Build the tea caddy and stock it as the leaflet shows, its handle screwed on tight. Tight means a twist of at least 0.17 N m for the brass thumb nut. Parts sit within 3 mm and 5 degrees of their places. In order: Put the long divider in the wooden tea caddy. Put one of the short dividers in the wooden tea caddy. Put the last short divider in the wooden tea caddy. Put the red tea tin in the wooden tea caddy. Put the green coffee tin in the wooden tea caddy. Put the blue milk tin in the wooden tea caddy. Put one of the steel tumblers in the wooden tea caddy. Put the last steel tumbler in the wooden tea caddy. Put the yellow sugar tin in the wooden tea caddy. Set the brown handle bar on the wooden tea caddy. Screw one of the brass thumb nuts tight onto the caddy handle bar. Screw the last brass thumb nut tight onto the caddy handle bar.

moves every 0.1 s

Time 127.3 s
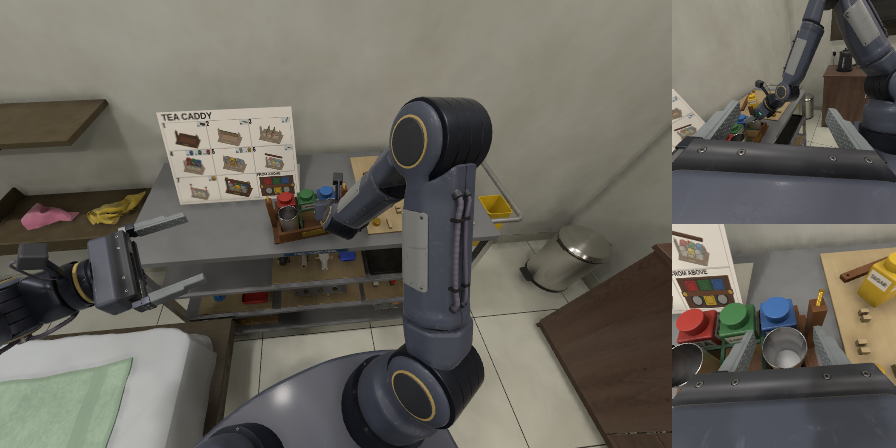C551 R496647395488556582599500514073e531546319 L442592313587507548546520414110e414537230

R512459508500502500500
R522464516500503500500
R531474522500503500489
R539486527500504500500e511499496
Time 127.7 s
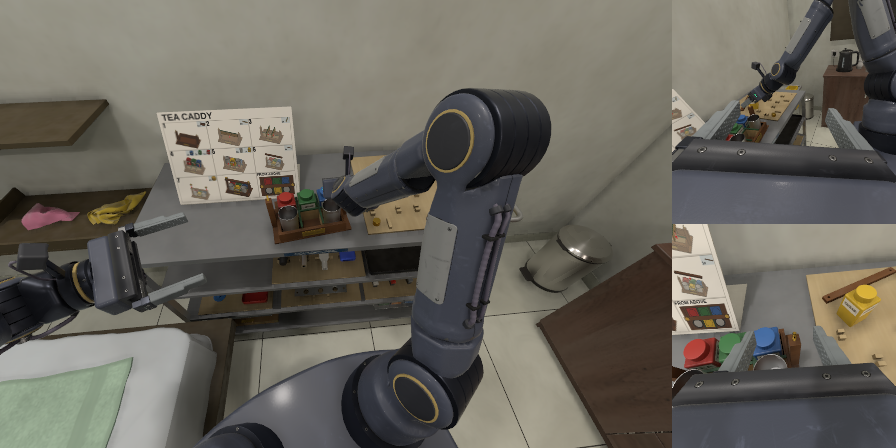C551 R505632401491556583599500511073e538541310 L441592313587507548546520414110e414537230

R541495528500505500500
R541501529500505500500
R541505528500504500500
R542507528500504500500
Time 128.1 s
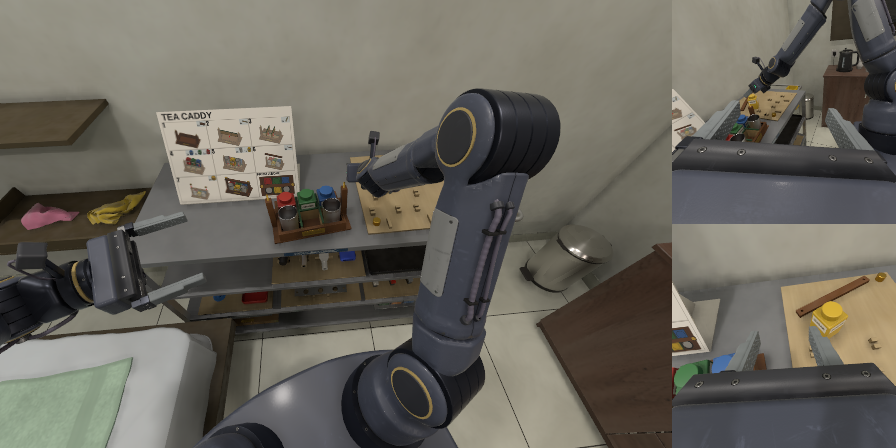C551 R522632414497556583600500504062e542543314 L441592313587507549546520414110e414537230

R540507527500505500500
R539508527500505500500
R536510525501504500500
R529512519501503500500
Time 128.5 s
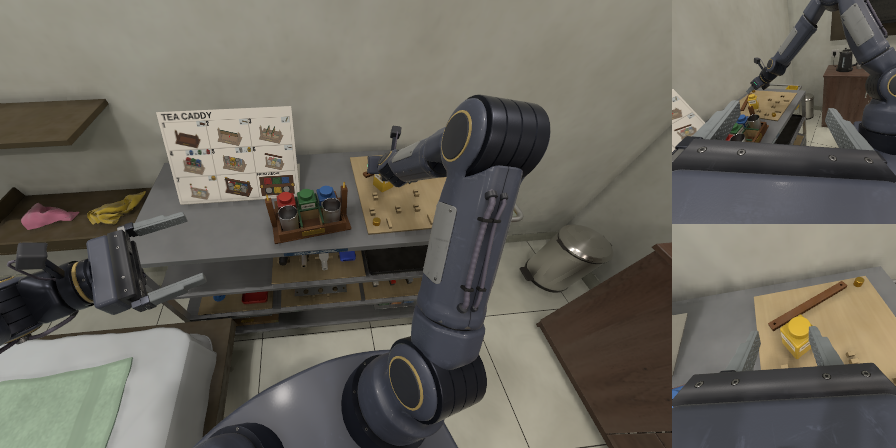C551 R539636425502556583600500497062e548549322 L441592313587507549546520414110e414537230

R519511512500502500500
R509506505
hold
hold
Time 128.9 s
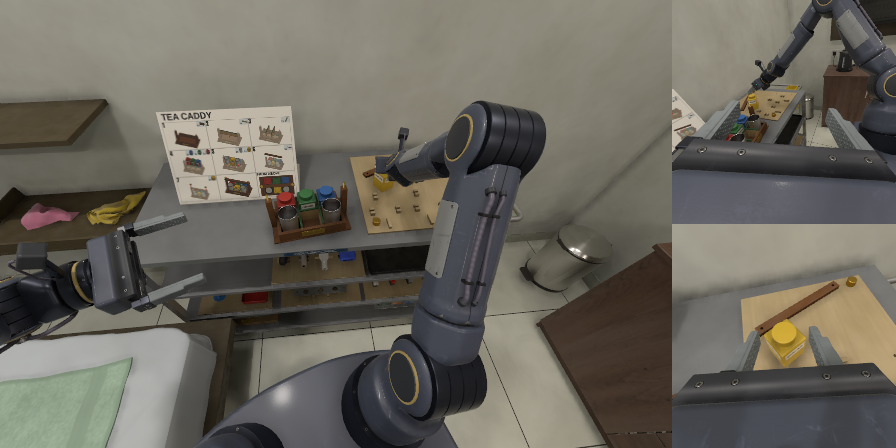C551 R544640429504556583600500496062e550552325 L441592313587507549546520414110e414537230

hold
hold
R500507505501500500500
R500515512
R500519516
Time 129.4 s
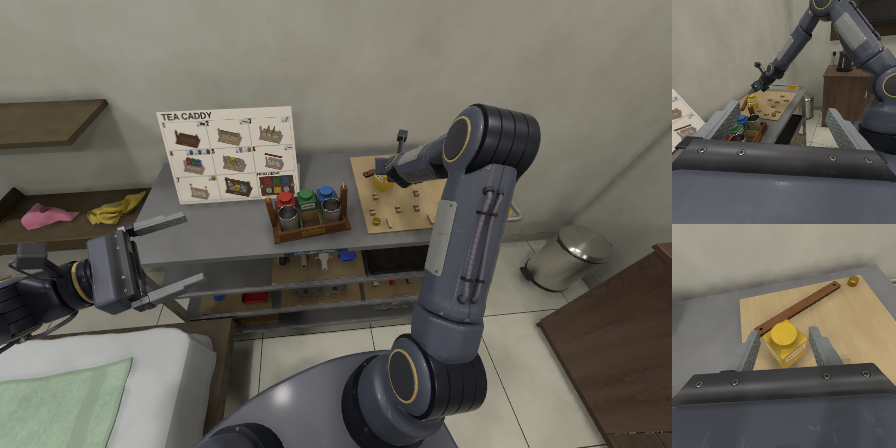C551 R544643432504556583600500496062e551555328 L441592313587507549546520414110e414537230

R500518515500499500500
R500515512
R501511508e499511511
R500505504e497506506
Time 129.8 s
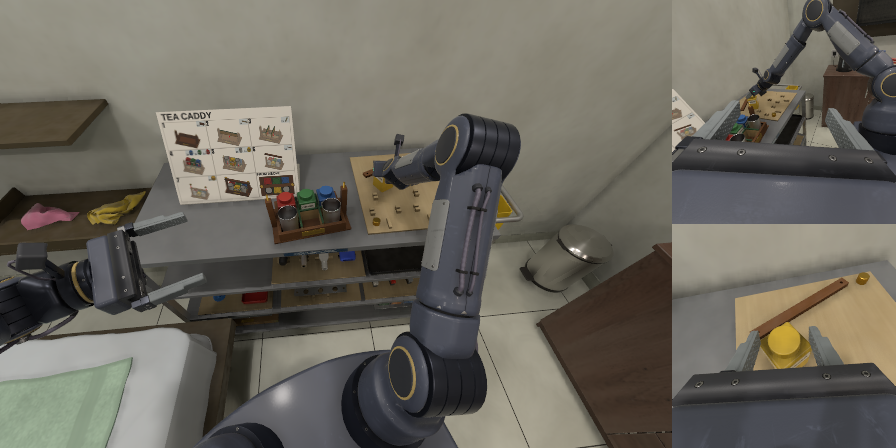C551 R544650437503556583600500496062e551561334 L441592313587507549546520414110e414537230

Re498502502
hold
R500499499500500500465
R500499499
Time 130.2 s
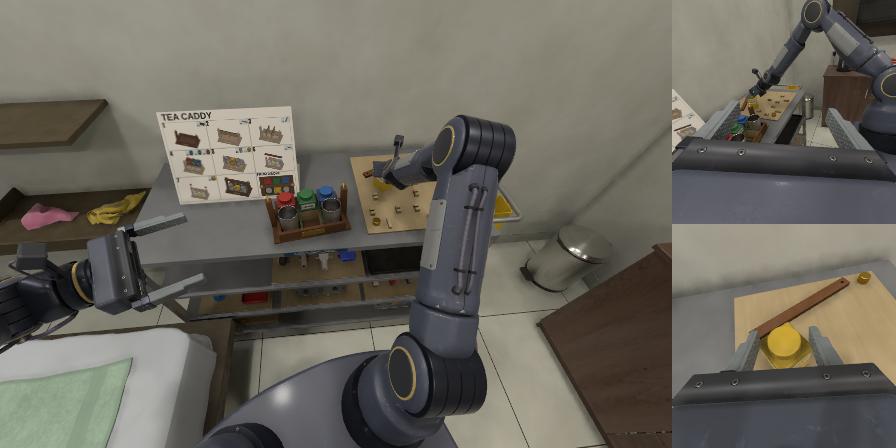C551 R544650438503556583600500496062e551562335 L441592313587507549546520414110e414537230

hold
hold
hold
hold
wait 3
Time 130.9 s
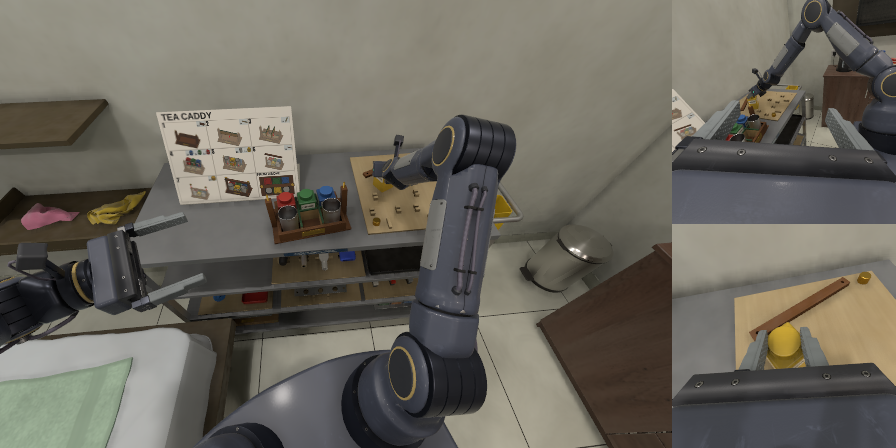C551 R544650438503556583600500496040e551562334 L441592313587507549546520414110e414537230

Re510503500
Re517505500
Re518506500
Re517506500
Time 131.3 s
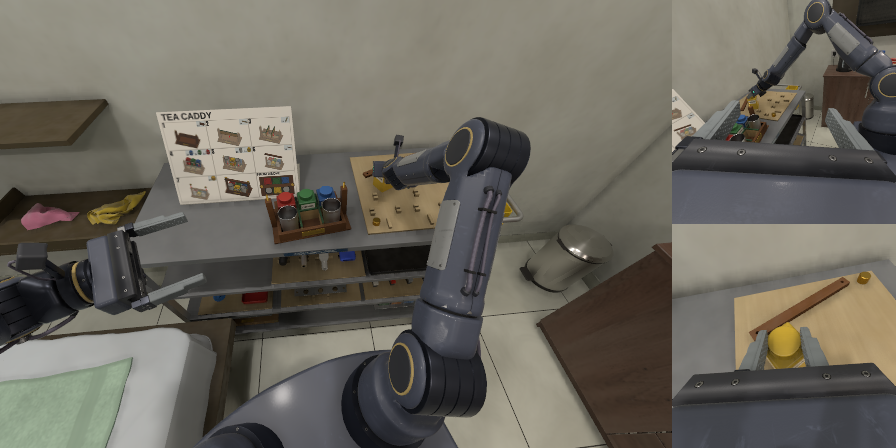C551 R544650438503556583600500496040e556563334 L441592313587507548546520414110e414537230

Re518507500
Re519509500
Re520510500
R500494499e516506498
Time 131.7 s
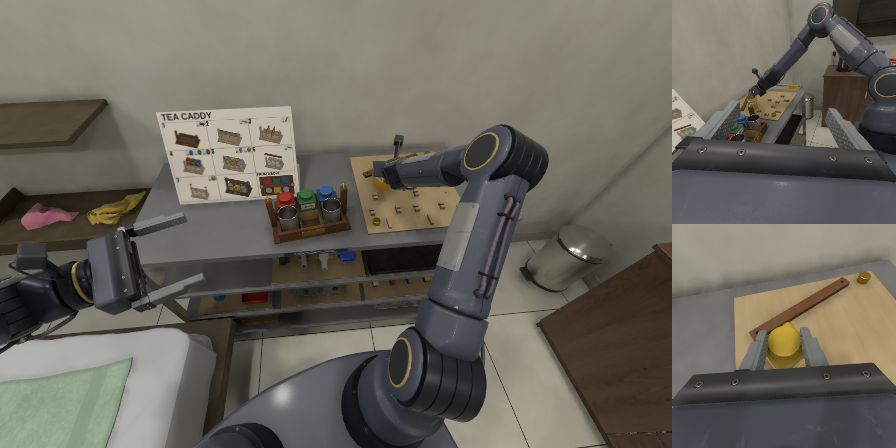C551 R544650438503556583600500496040e564567334 L441592313587507548546520414110e414537230

R500482499
R500468499
R499456498
R498448497
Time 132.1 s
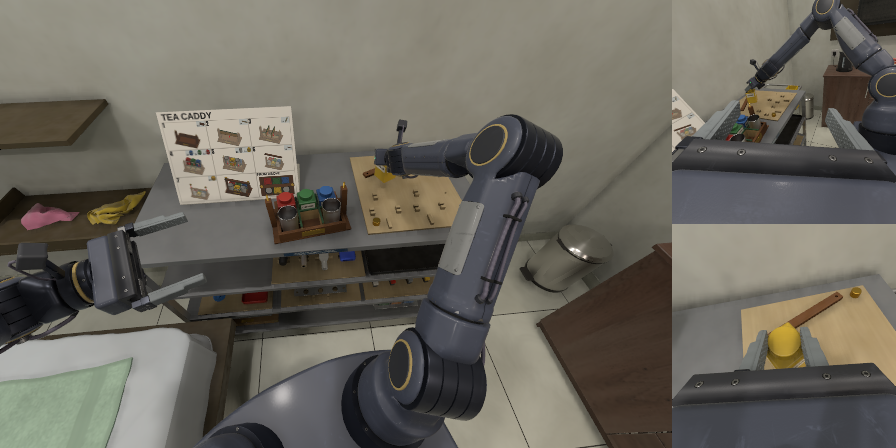C551 R544636437503556583600500497040e562560329 L441592313587507549546520414110e414537230

R495446495500501500500
R488447491501502500500
R479453484500504500500
R471463477500505500500
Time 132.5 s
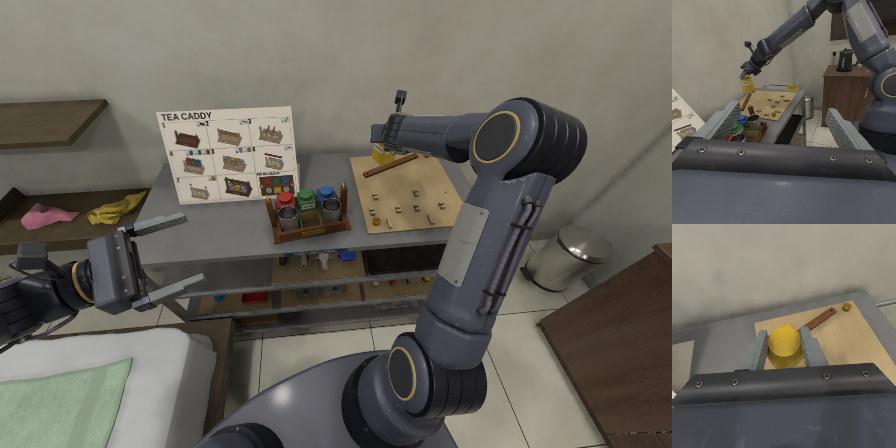C551 R539617434506555583600500494040e556549319 L441592313587507548546520414110e414537230

R464474471500505500500
R460486468500506500500
R457494467500507500500
R457499467500507500500
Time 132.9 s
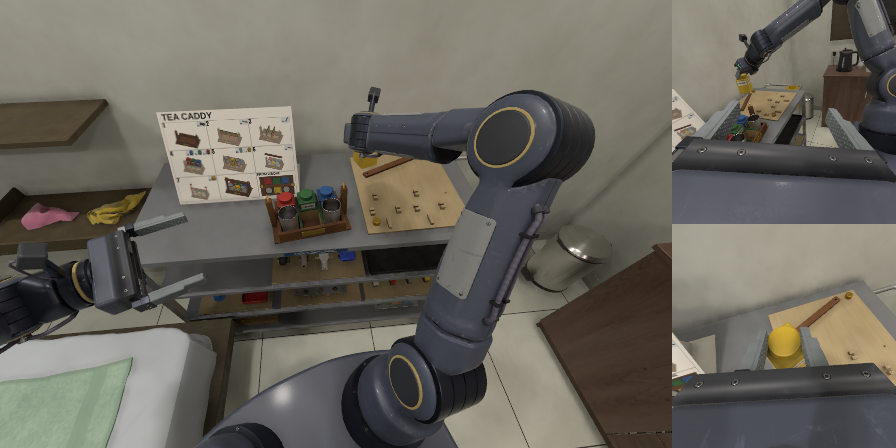C551 R520610420514556582599500484040e551544313 L441592313587507548546520414110e414537230

R456501466500507500500
R457501466500507500500
R457501467500507500500
R457503467500507500500
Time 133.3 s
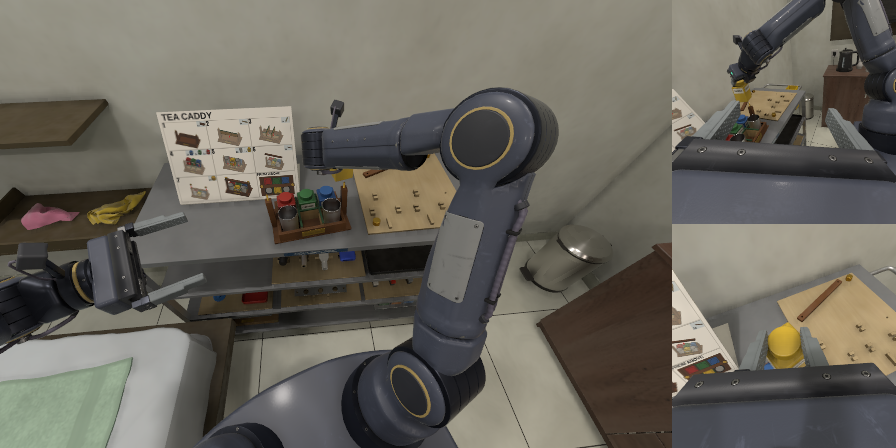C551 R502611406522556580596500474040e543543313 L442592313587507549546520414110e414537230

R458507467500507500500
R461514469500507500500e465505507
R465525472500506500500
R471534477500505500500
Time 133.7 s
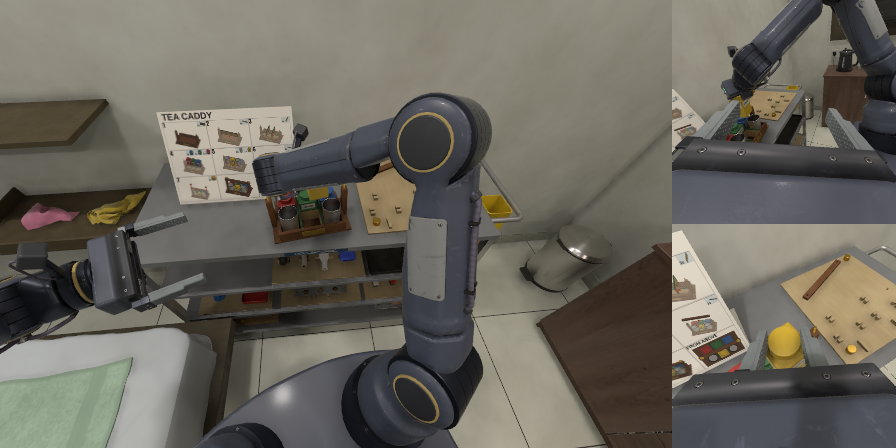C551 R487617395529556578594500465040e529545316 L442592313587507549546520414110e414537230

R480540484
R489539490500501501500
R496533495
R499524497500501500500
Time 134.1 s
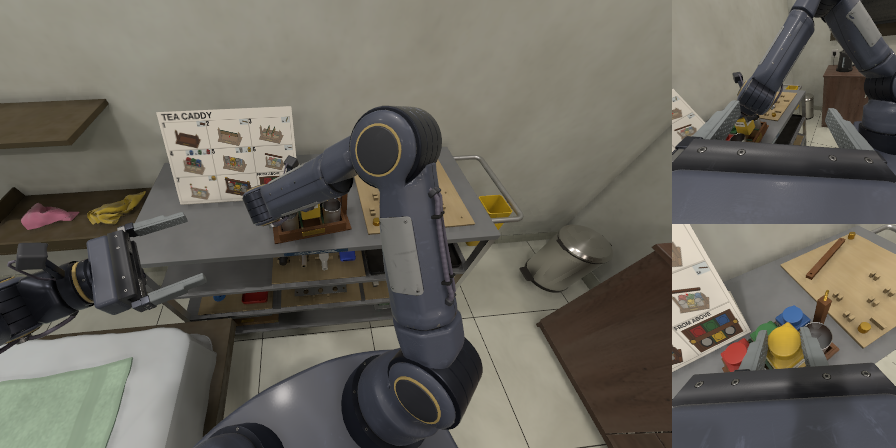C551 R481635390531556577593500463040e519551322 L442592313587507549546520414110e414537230

R501511499
hold
hold
hold
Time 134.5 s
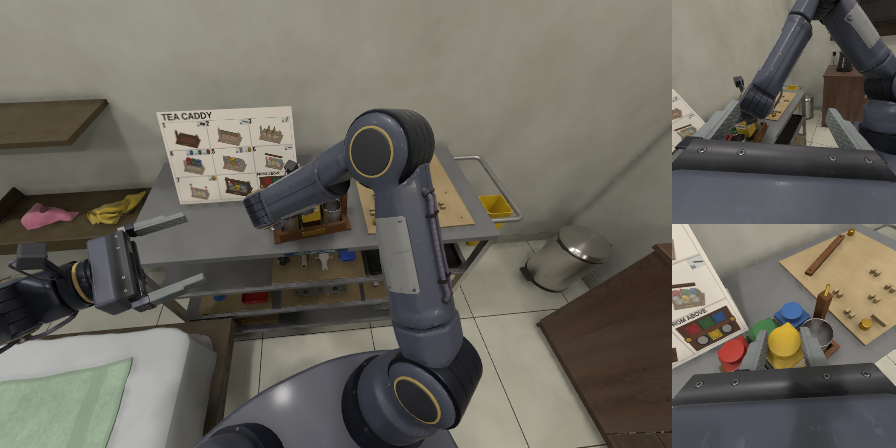C551 R481637390532556577593500462040e517552323 L442592313587507549546520414110e414537230

R501501499500499500500
R501504499
R501507500
R501511500
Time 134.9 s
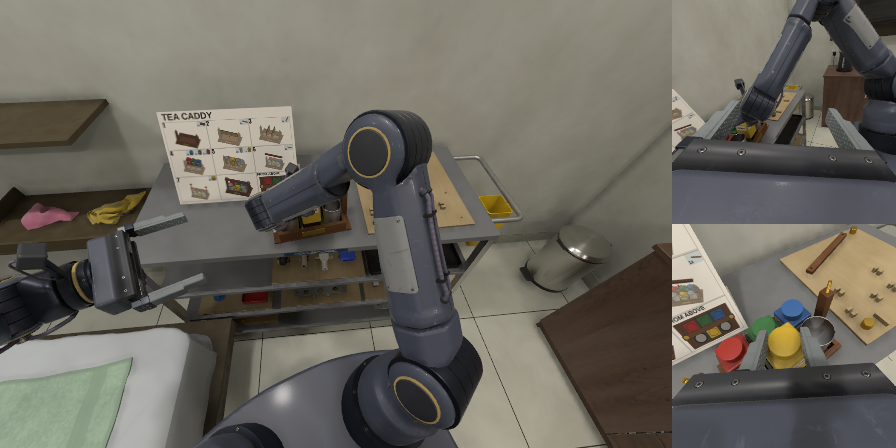C551 R481639390531556577593500463040e516553324 L442592313587507549546520414110e414537230

R501515499
R501518499
R501518499
R501518499
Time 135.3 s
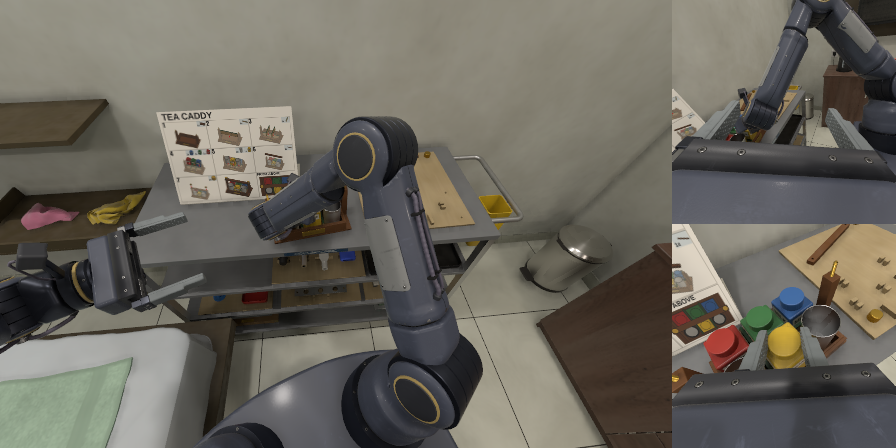C551 R481647390531556577593500463040e513556326 L442592313587507549546520414110e414537230

R501512499
R501509499
hold
hold
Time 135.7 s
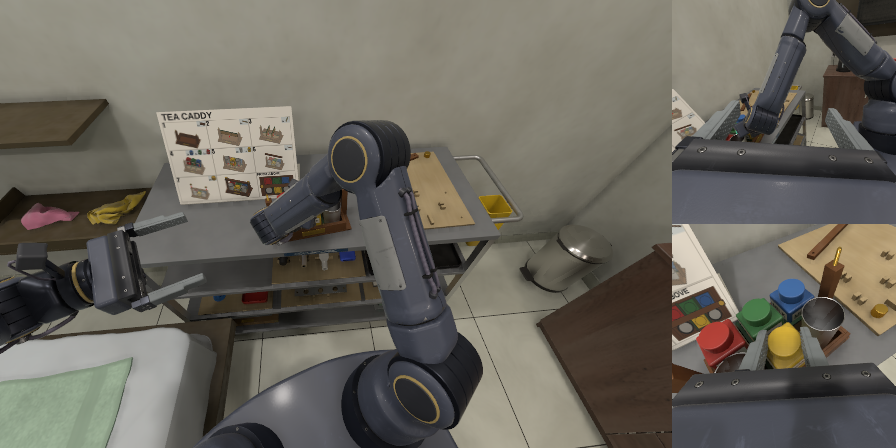C551 R481650390531556577593500463040e511559328 L442592313587507549546520414110e414537230

hold
R501500500500500500514
R501500500500500500508
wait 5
R500499499
hold
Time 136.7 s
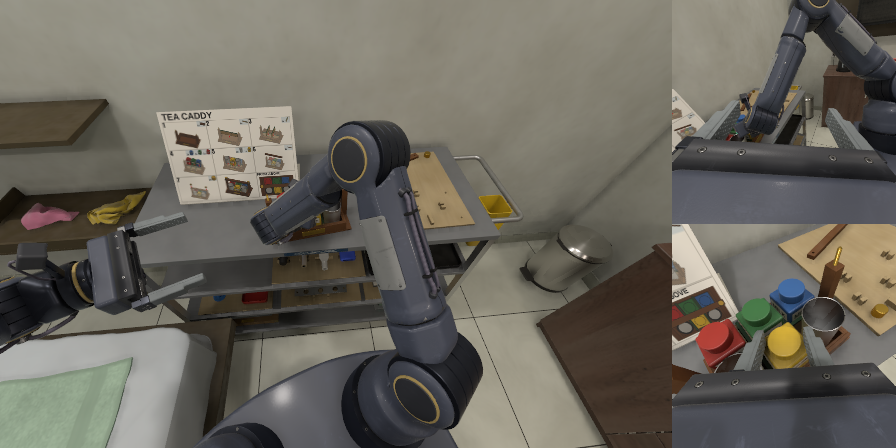C551 R481650390531556577593500463048e511559328 L442592313587507549546520414110e414537230

hold
hold
R499490492
R496480485
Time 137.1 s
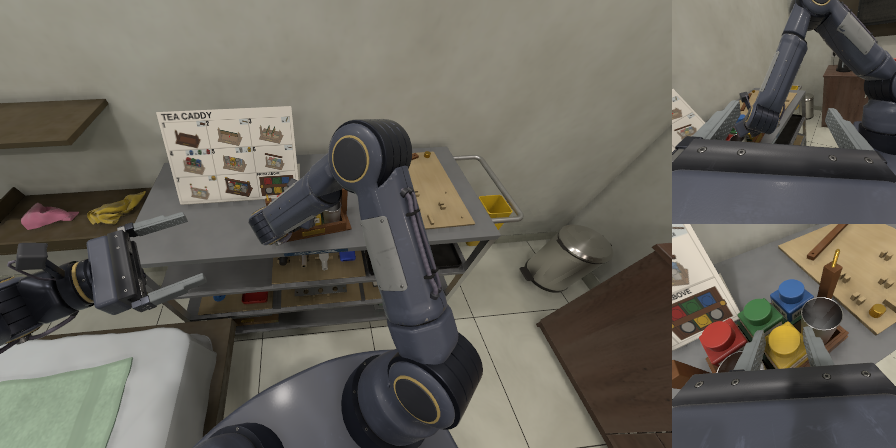C551 R480648388531556577593500463048e512558327 L442592313587507549546520414110e414537230

R492471478
R490467474
R490465473
R492468475
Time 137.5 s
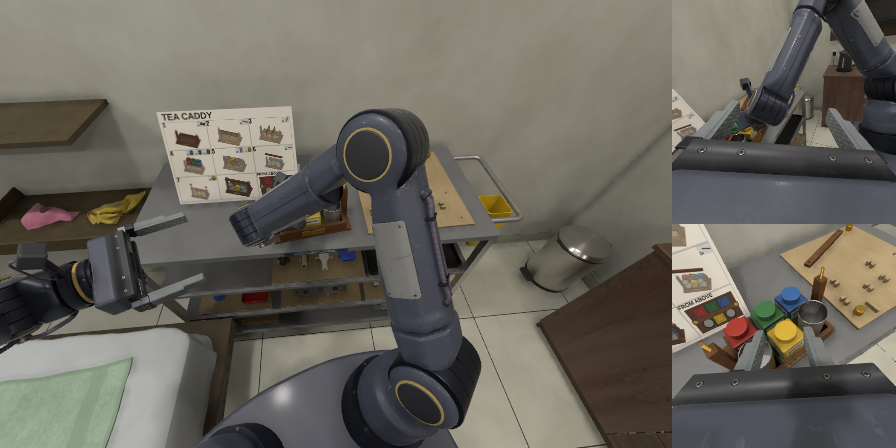C551 R476634378531556577593500463048e514550320 L442592313587507548546520414110e414537230

R494474480
R495482486
R498491493
hold
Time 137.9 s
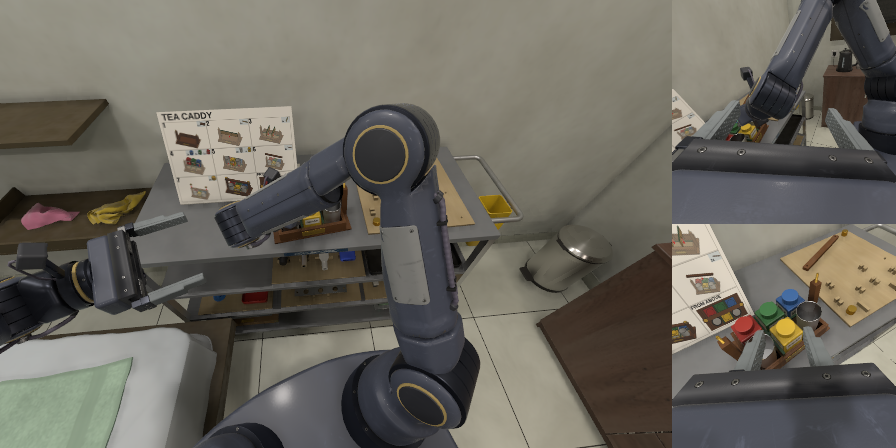C551 R474628373531556577593500463048e516547315 L442592313587507549546520414110e414537230

hold
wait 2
R507504511499500501510
R514509523498500501500
R520513534497501502500
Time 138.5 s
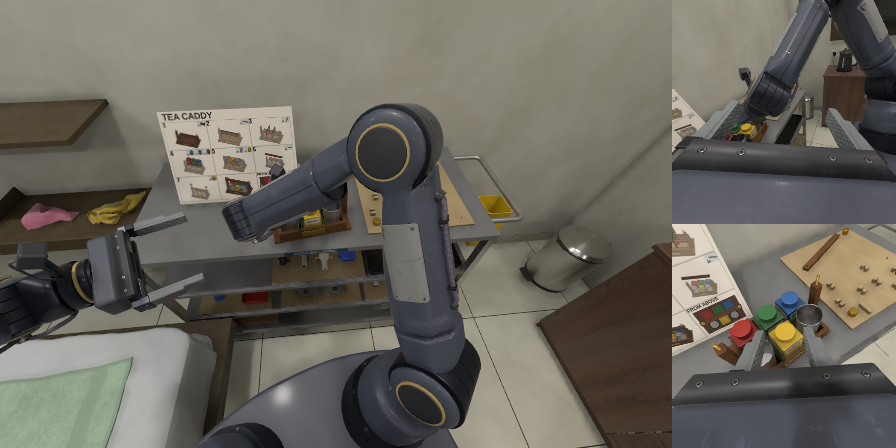C551 R477630378531557576593500463052e518547317 L442592313587507549546520414110e414537230

R523516540496501502500
R524516543496501502500
R523515541496501502500
R519512532497500502500
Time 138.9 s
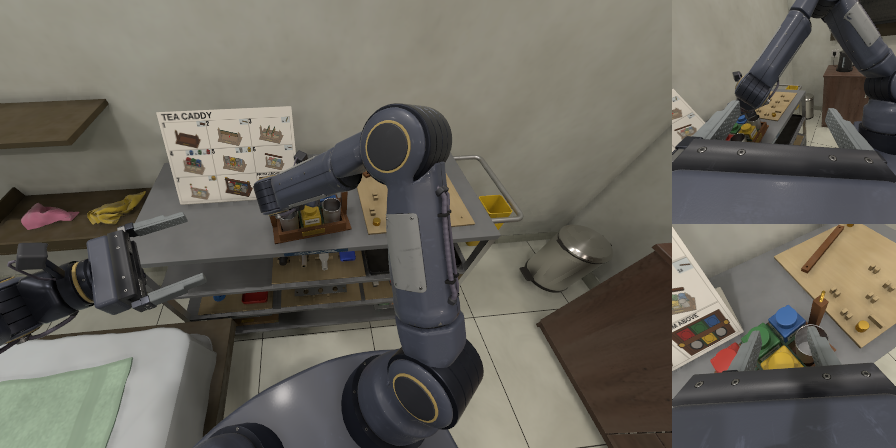C551 R486637395531562572592500461058e522552324 L442592313587507549546520414110e414537230

R515509524498500501500
R508504512499500501500
hold
R500499499
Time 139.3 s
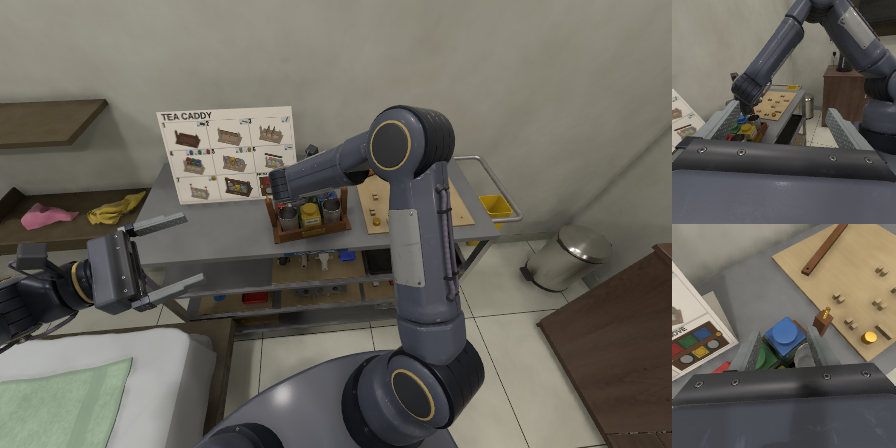C551 R490639402530564570592500461058e525554327 L442592313587507549546520414110e414537230

hold
R501501500
R503507504
R505514509
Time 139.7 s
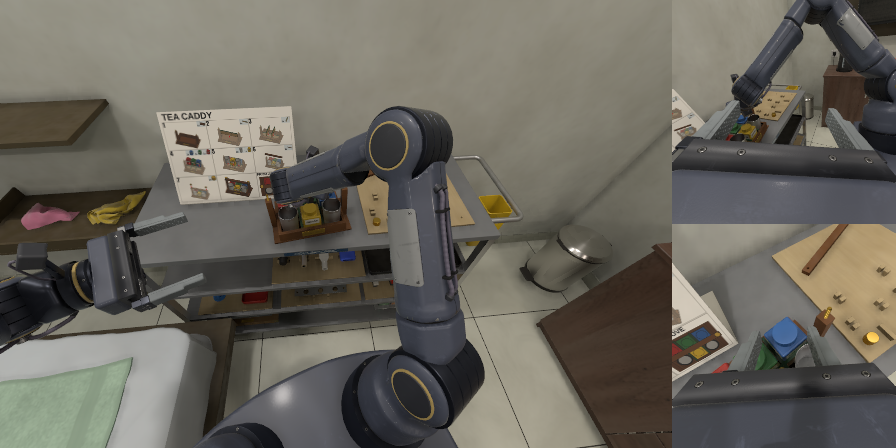C551 R490641403530564571592500461058e524554328 L442592313587507549546520414110e414537230

R506518513500499499500
R506519513
R505515510500500500500
R504511507
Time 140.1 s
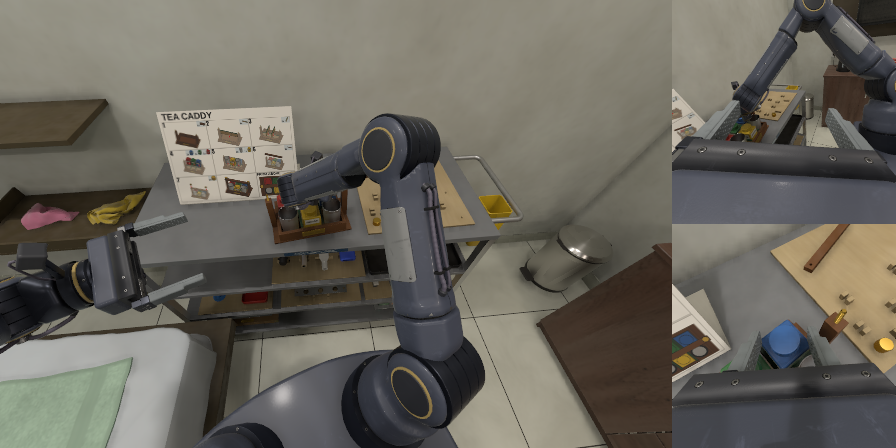C551 R492649408530564571592500461058e523559332 L442592313587507549546520414110e414537230

R502505503
hold
hold
R501499499500500500468
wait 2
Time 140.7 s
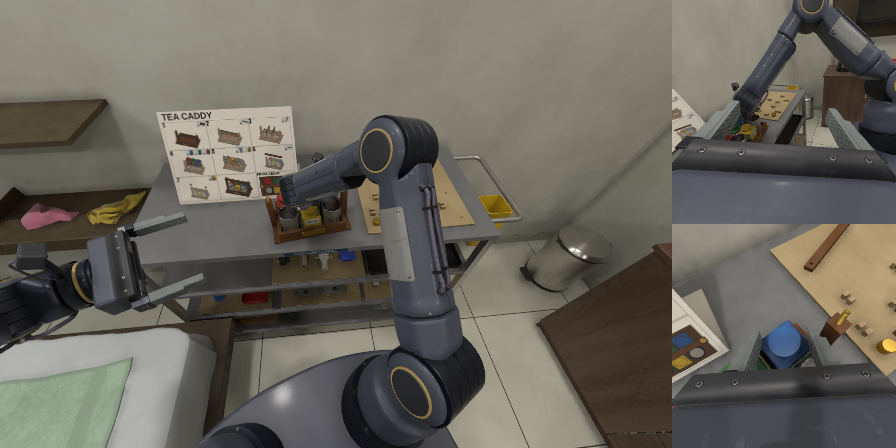C551 R493650409530564571592500461058e522560333 L442592313587507549546520414110e414537230

hold
hold
hold
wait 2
R500498500
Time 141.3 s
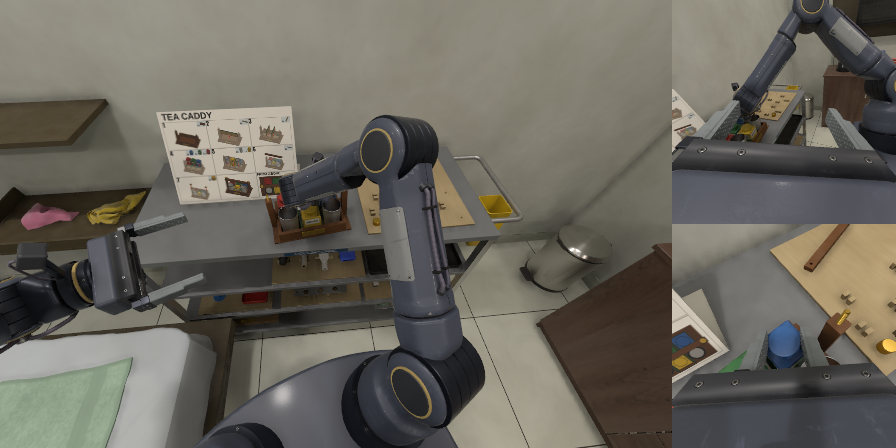C551 R493650409530564571592500461040e522560333 L442592313587507549546520414110e414537230

hold
R501498500
R501499500
hold
R501500500
R501500499
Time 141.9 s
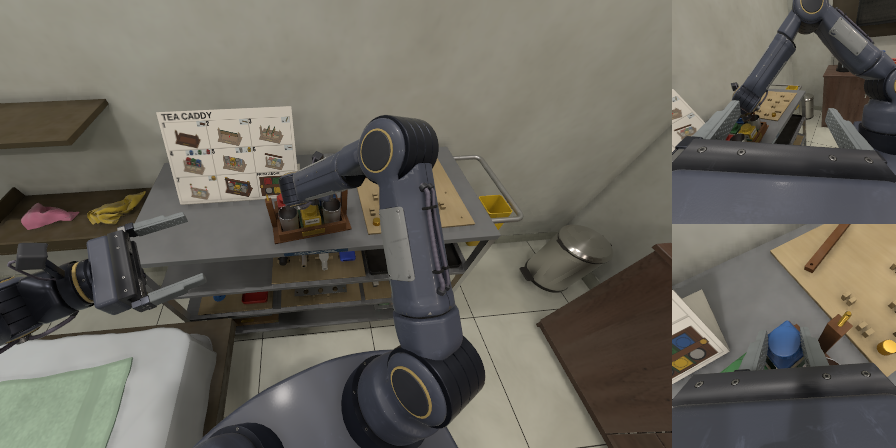C551 R493650409530564571592500461040e522560333 L442592313587507549546520414110e414537230

hold
hold
hold
R500499499500500500518
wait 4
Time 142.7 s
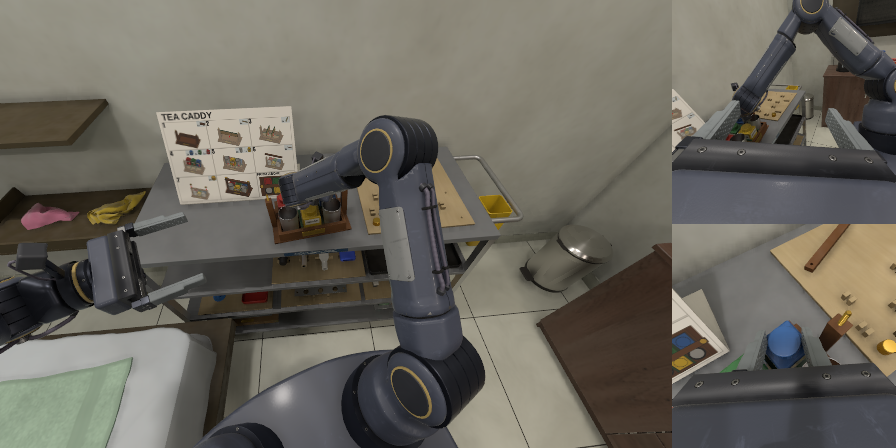C551 R493650409530564571592499461052e522560333 L442592313587507549546520414110e414537230

hold
hold
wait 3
R498491494
R496482487
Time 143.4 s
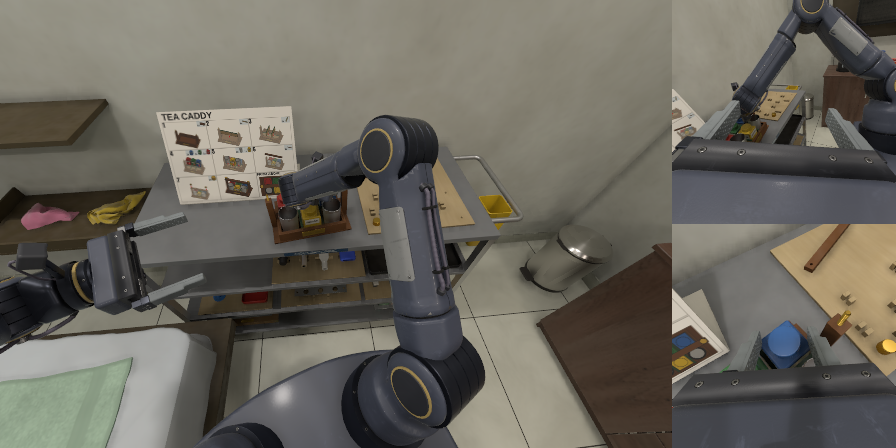C551 R492649409530564570592499461058e522559332 L442592313587507549546520414110e414537230

R493473481
R492469477
R492468477
R491470479
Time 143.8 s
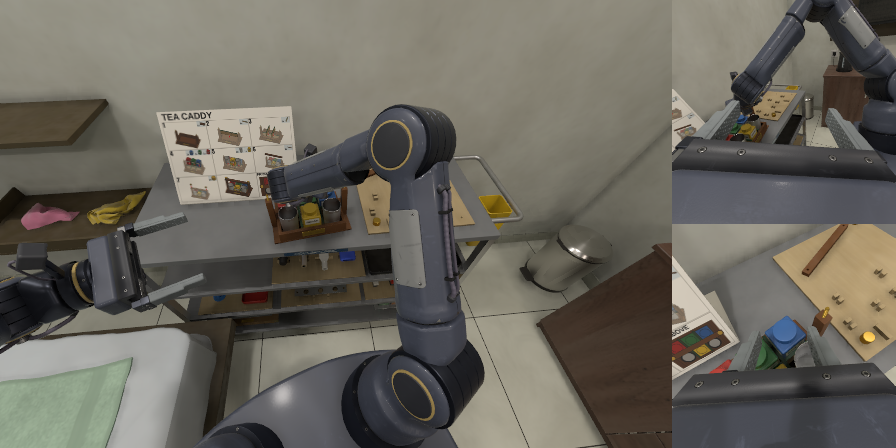C551 R489637400530564571592500461058e525552325 L442592313587507548546520414110e414537230

R493475482
R496482487
R498490493
hold
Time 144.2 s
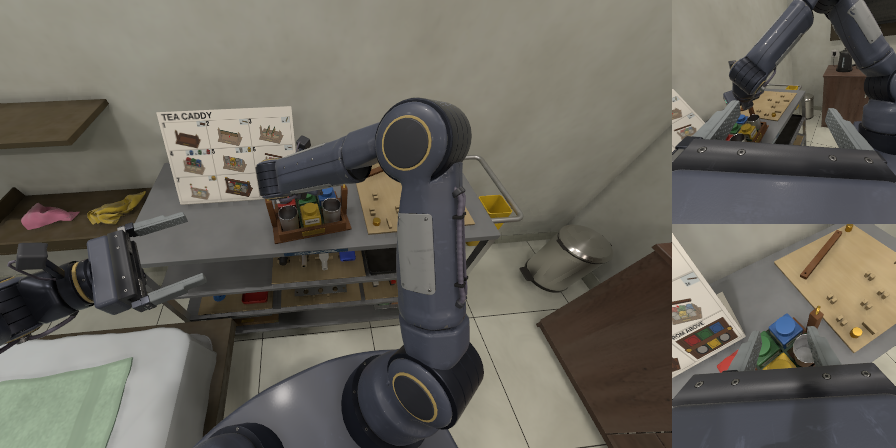C551 R486629395530564571592500461058e526548321 L442592313587507548546520414110e414537230

hold
hold
hold
B502494502
B505483506
